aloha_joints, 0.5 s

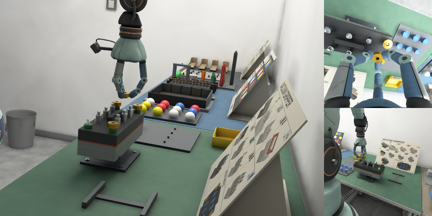R joints -6 14 116 -1 41 -58, 405 48 168, 0 1 -100, 42 91 1, 20, tips 0 -19 146, 16 9 146, -14 8 146. Torso joints 275. Base. Camera 529 -1017 401, -2 97 -24, 99 4 10
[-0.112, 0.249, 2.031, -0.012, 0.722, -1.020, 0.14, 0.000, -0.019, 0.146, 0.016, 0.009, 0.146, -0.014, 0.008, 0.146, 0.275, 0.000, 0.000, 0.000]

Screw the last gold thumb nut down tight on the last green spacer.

[0.179, 0.149, 2.144, 0.036, 0.715, -2.255, 0.04, 0.000, -0.008, 0.141, 0.001, 0.000, 0.138, 0.000, -0.001, 0.138, 0.275, 0.000, 0.000, 0.000]
